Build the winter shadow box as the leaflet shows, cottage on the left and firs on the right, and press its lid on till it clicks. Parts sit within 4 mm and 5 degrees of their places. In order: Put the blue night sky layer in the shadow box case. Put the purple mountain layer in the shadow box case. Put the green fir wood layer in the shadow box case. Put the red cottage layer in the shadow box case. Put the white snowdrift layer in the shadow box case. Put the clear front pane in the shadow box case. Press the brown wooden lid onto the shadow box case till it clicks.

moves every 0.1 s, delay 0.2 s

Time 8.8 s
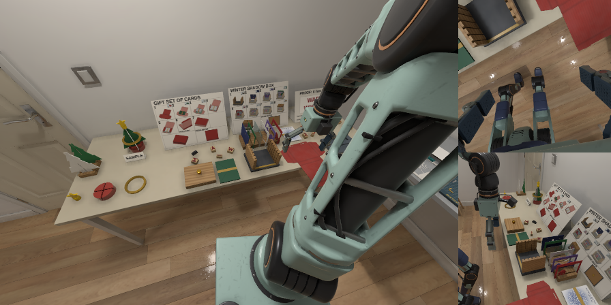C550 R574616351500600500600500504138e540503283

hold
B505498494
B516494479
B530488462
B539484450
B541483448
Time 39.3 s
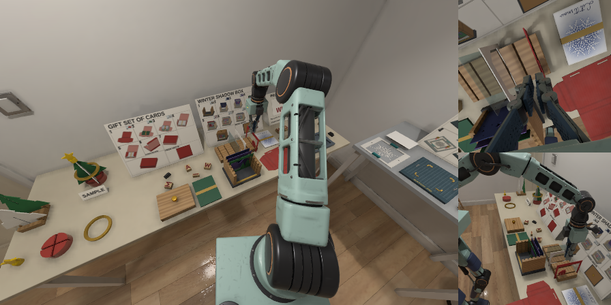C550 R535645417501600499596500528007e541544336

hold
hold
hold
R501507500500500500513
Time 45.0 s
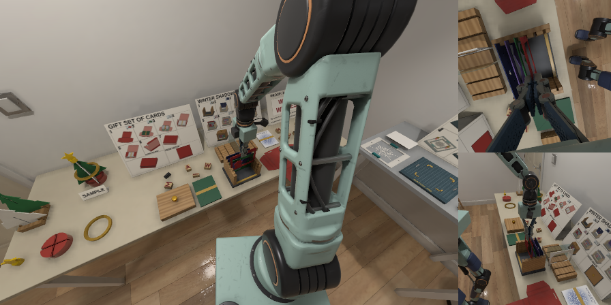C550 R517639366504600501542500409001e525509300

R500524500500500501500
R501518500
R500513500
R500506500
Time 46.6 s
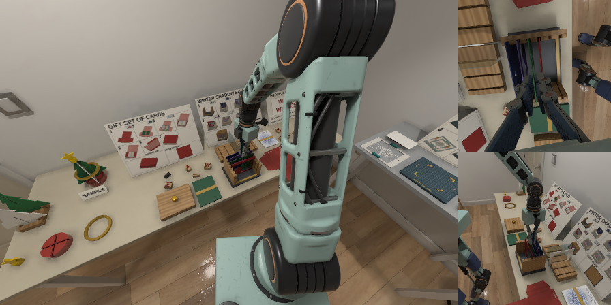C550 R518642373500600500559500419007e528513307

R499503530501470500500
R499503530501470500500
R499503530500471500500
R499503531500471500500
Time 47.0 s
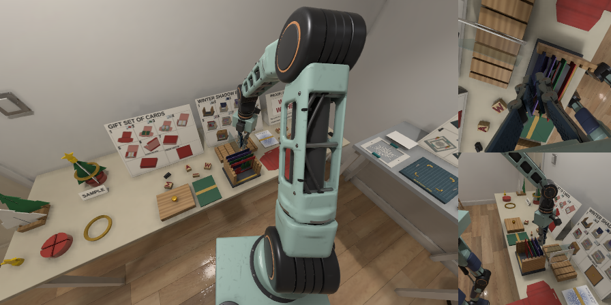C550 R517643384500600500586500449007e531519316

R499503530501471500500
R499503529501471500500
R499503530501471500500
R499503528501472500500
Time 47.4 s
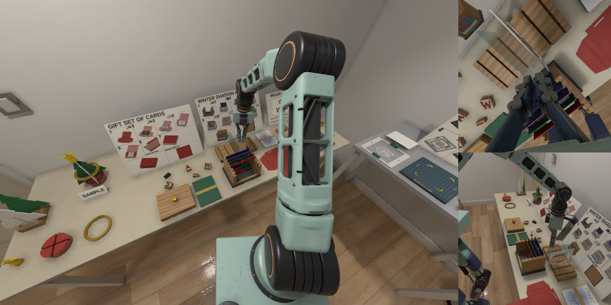C550 R517644397501600499600499491007e534528325

R499502524501477500500
R499501517500484500500
R500501510500490500500
R500501504501496500500
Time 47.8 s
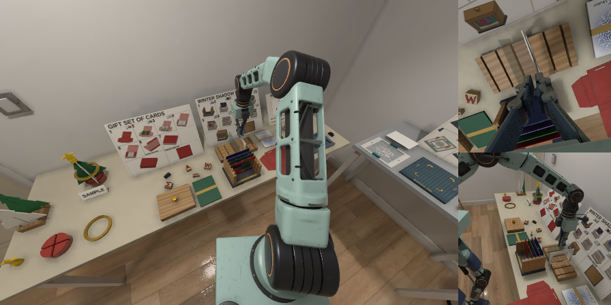C550 R517645409501600500595499532007e536537333

hold
hold
hold
R501506500500500500513e504503502
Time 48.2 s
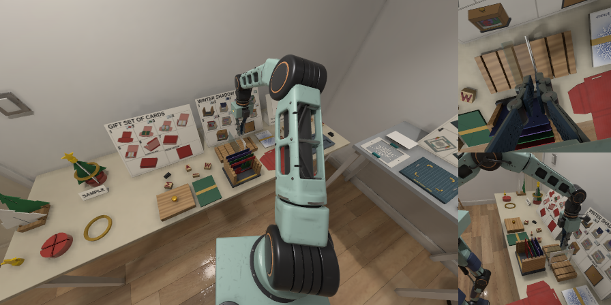C550 R517646412501600500592499540007e536540335

R501512500
R501515500
R499515500
R499514500
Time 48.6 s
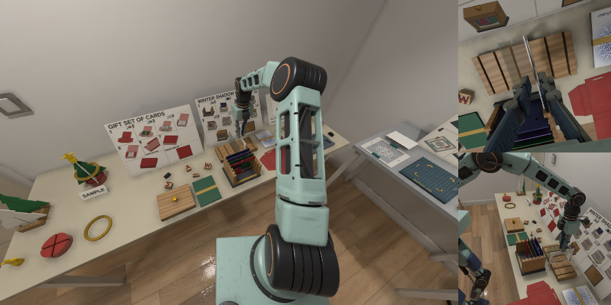C550 R517649412501600500592499540020e537541335

R499512500
R499507500
hold
hold
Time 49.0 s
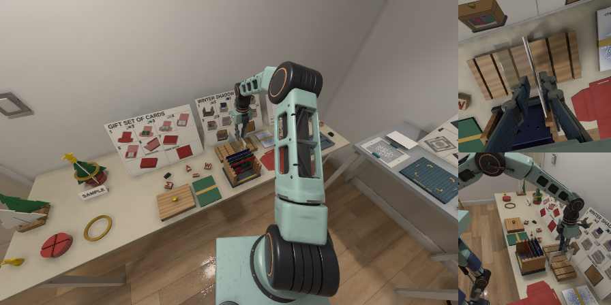C550 R517655412501600500592499540020e537544337

hold
R501500500500500500480
hold
hold
hold
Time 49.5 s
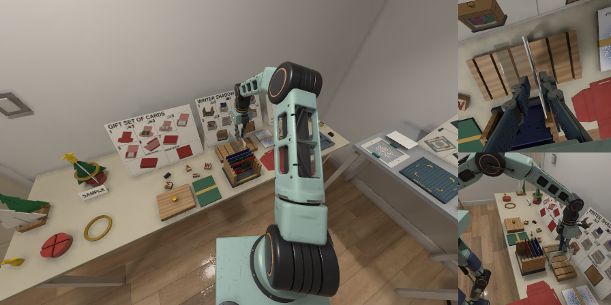C550 R517655412501600500592499540016e537544337

hold
hold
R500494500
R500485500
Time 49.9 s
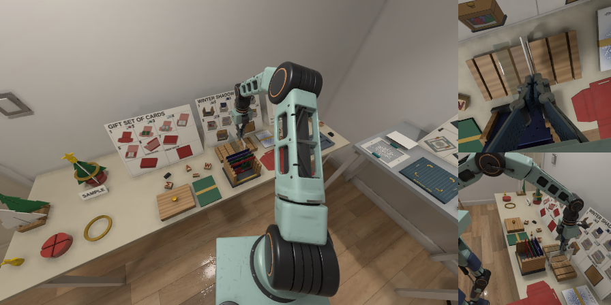C550 R517655412501600500592499540001e537544337

R500472500
R500460500
R500452498500501500500
R499448497500503500500
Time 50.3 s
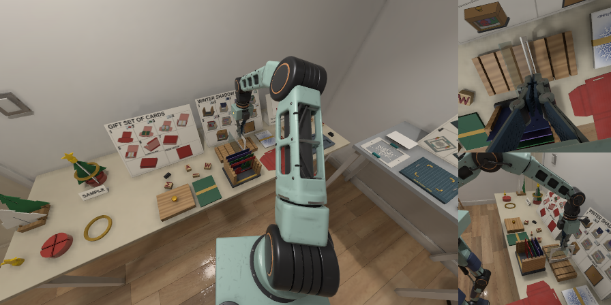C550 R517649412501600500592499540001e537541335

R500454489500510500500
R501465477500520500500
R502479469500527499500
R502491465500530499500
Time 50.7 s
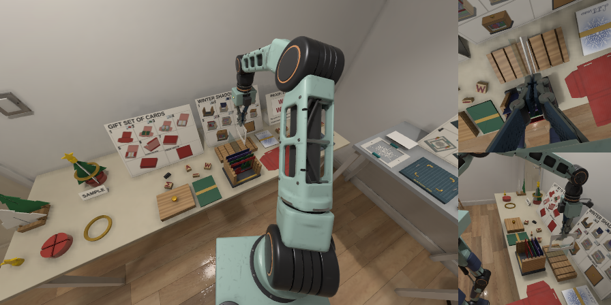C550 R517627410501600501594499533001e536531327

R502499465501531500500
R503501465501531500500
R503500465501531500500
R502500465501532499500
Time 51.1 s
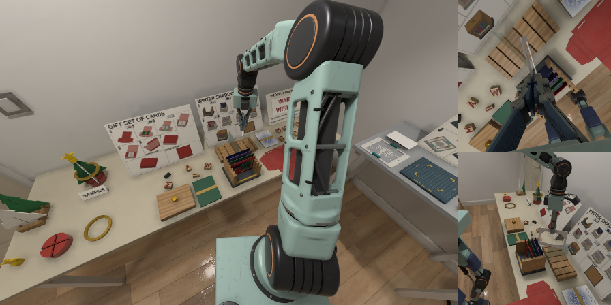C550 R518622395502600503599498489001e534518314

R502501464500532499500
R502501464500532500500
R502500465501531500500
R502500466501530499500
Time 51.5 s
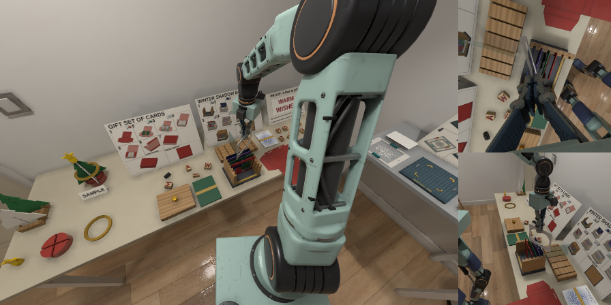C550 R519622380504600504583499444001e531510302

R502500471500525499500
R501500480500518500500
R501500488500512500500
hold
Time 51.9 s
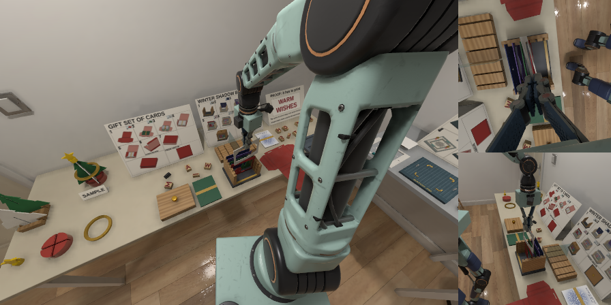C550 R519622364506600504548500412001e529505290

R500500499
hold
hold
R500506500
R499512500
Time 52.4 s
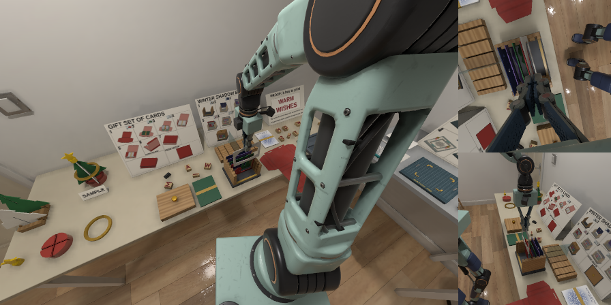C550 R519622362507600503542500409001e528504287

R498516500
R498517499
R497515498
R496512498
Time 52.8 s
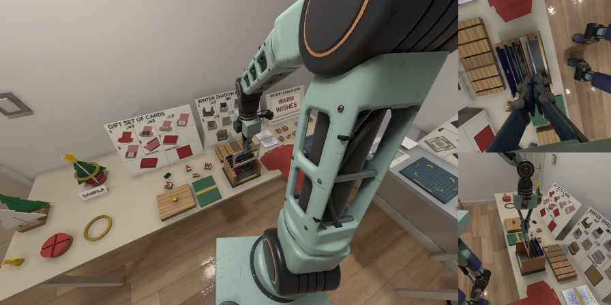C550 R519627362507600503542500409001e528505290

R497509499e502502506
R500509500
R503514501499500502500
R504520502498500504500
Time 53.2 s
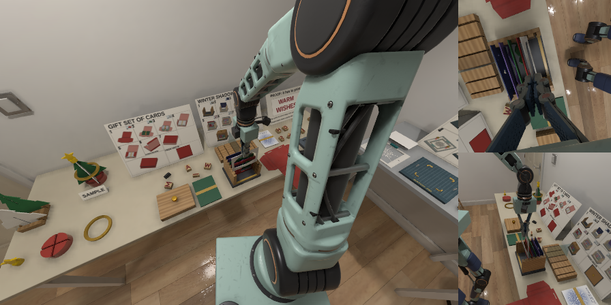C550 R518632361507600503542500409001e528506293

R505526502498500505500
R504529502498500504500
R502529501499500502500
R500525500
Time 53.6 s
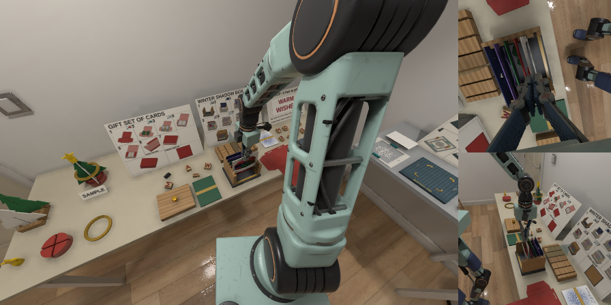C550 R519641362503600501542500409001e529509300

R500518499
R500512500
R500506500
hold
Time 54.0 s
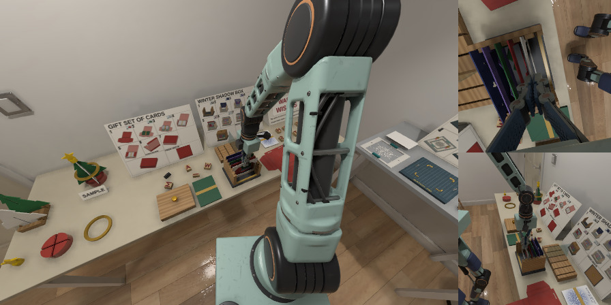C550 R520652362501600500542500409001e530513308

hold
R500500500500500500514
hold
R500495501500500500503
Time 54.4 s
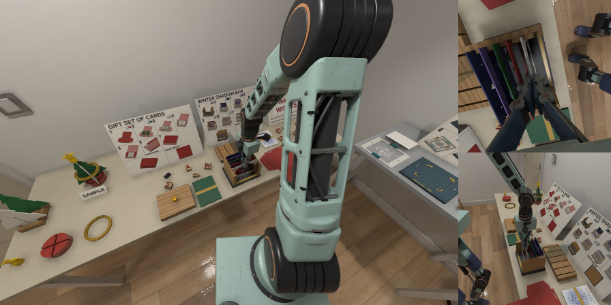C550 R520653362501600500542500409001e530514309

R500487502
R499479505500496500500
R497473510500490500500
R494478518500483500500
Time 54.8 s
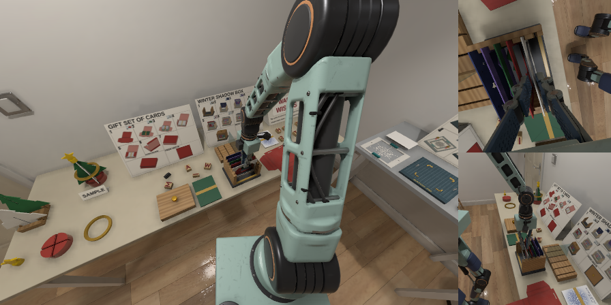C550 R520651362500600500542500409012e530513307

R493491525500476500500
R492502530499471500500
R491504531499470500500
R491503530500471500500
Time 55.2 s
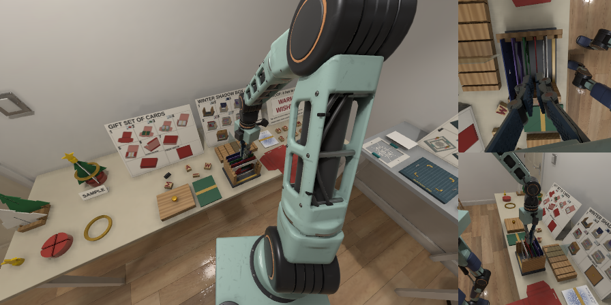C550 R518642370501600500564500423007e531513306

R491503530501471500500
R491503530501471500500e508518521
R492503531500470500500
R492503530500471501500
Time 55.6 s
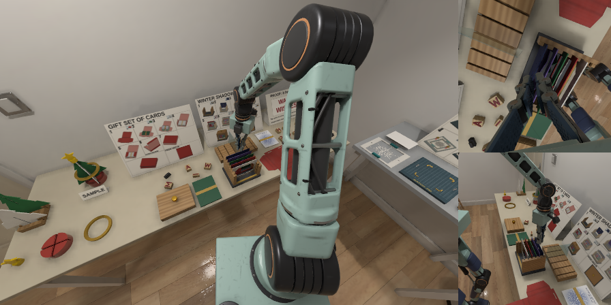C550 R514644383501600499591499459007e533520317

R491503530501471501500
R491502529501472500500
R492502528501473500500
R493503523501477500500
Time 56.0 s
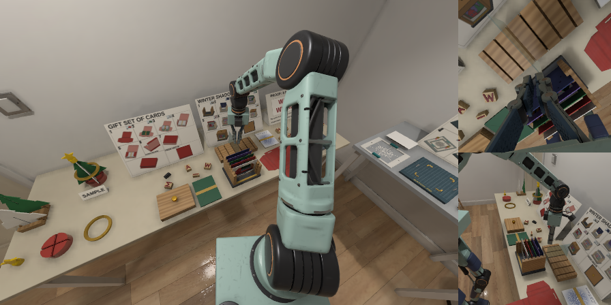C550 R511645395501600499600499497007e536529326

R496502517500483500500
R496500510500490500500
hold
R500500500
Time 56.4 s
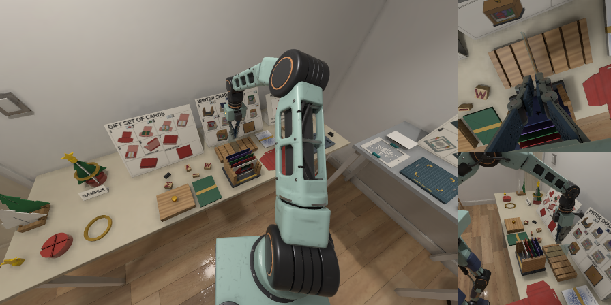C550 R508646406501600499594499535007e536538333

hold
hold
R501506501501500500513
R502512501
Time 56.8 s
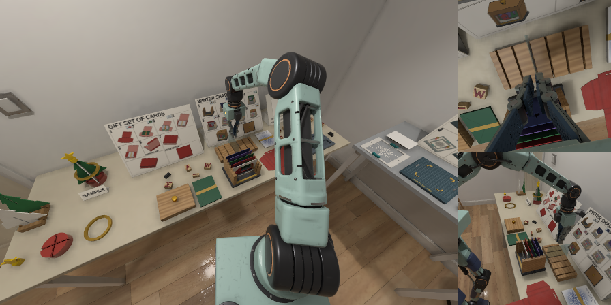C550 R507646408501600499592499540007e535539334

R501516501500500501500
R500516500
R499514500
R499511500
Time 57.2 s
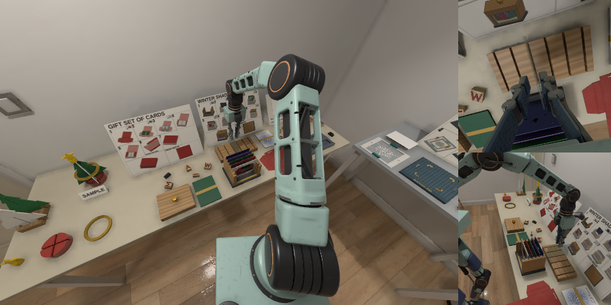C550 R508649408501600500592499540020e536541335

R499507499
hold
R500500500
hold
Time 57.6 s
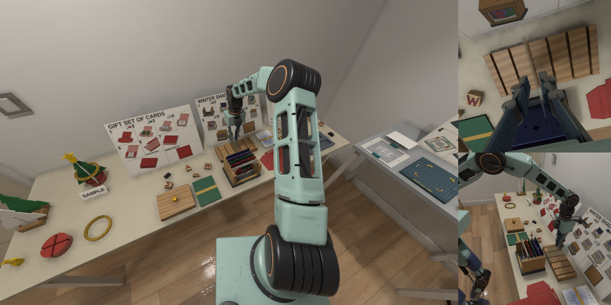C550 R507655408500600500592500540020e535543336

R500500500500500500480
hold
hold
hold
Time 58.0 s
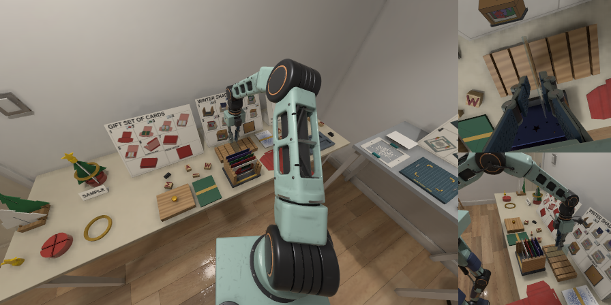C550 R507655408500600500592500540019e535543336

R500498500
R500490500
R500479500
R500466500
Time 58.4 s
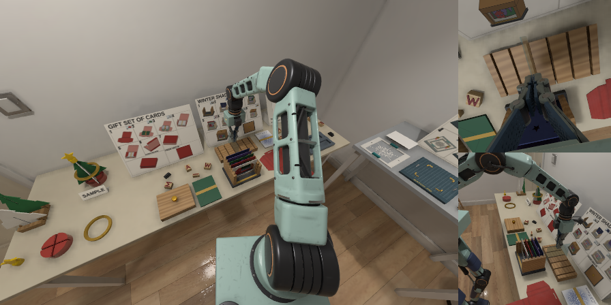C550 R507655408500600500592500540001e535543336

R501455500
R501450498499502500500
R502451494500505499500
R504459483500515499500e503474477
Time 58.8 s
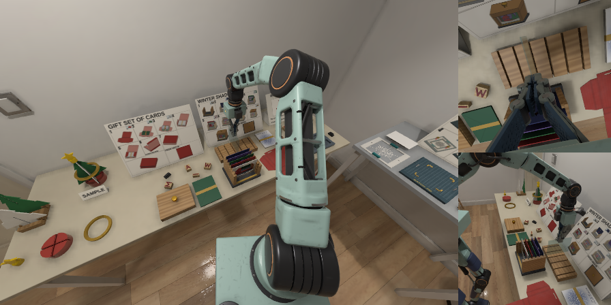C550 R507641408500600500592500540001e536536332

R507470472501524500500
R510485466501529500500
R511496464500531499500
R510501465500531499500
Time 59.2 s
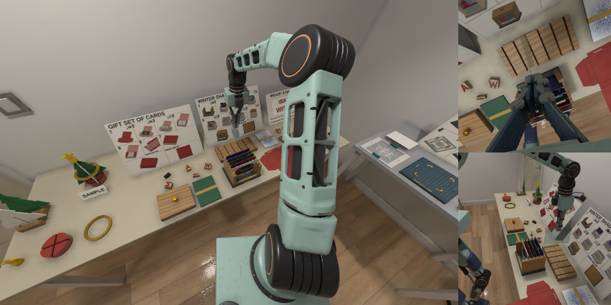C550 R509623401501600502598499519001e536524321

R510501465501531500500
R511500464501532500500
R511500464501532499500
R510501464500532499500
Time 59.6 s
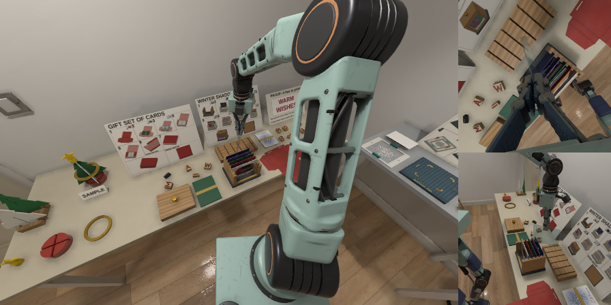C550 R514622385502600503596499472001e535513307

R510500465500531499500
R510500466501530499500
R509500468501528499500
R507500475500522500500
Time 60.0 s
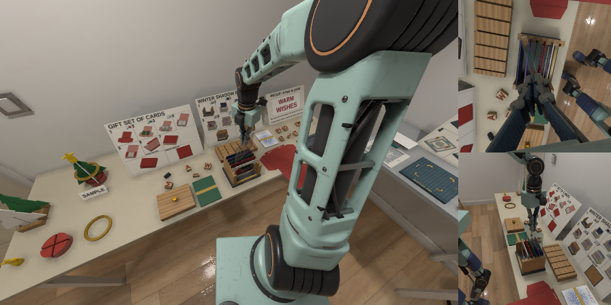C550 R518622369505600504571499430001e532506294

R505500483500515500500
R503501492
R501500498500502500500
hold
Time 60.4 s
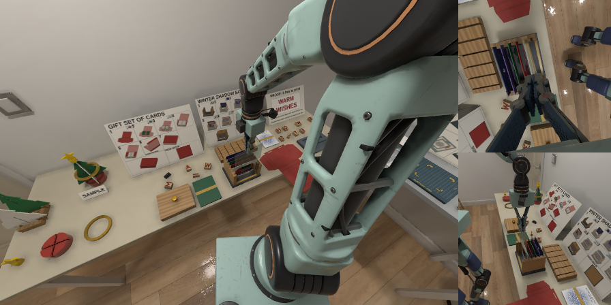C550 R521622358506600503544500410001e531503284

hold
R500506500
R499512499
R499515499
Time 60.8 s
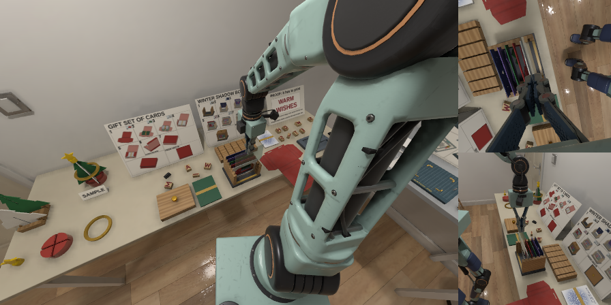C550 R522622357506600503542500409001e531503284

R498516499
R497515498500501500500
R496512498
R497509499
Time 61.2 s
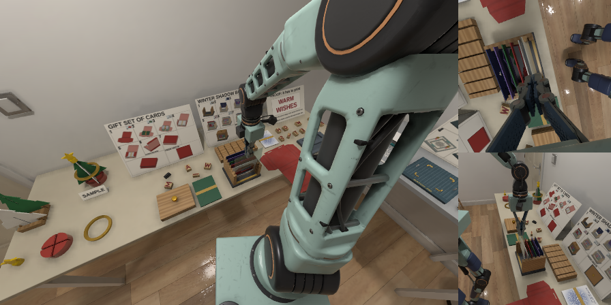C550 R521629357506600503542500409001e531504288

R500509500
R503514501499500502500
R505519502499500504500
R505525502498500505500
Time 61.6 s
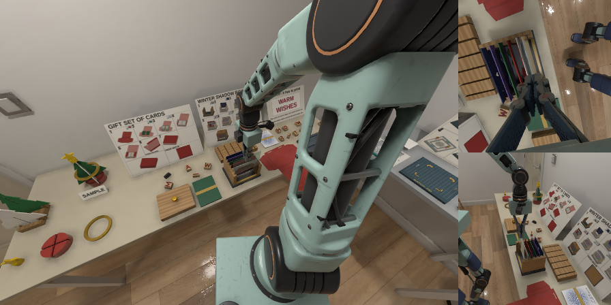C550 R520633357507600503541500409001e530505290

R504529502498500504500
R502529501
R500525500e504510518
R500518499e503508513
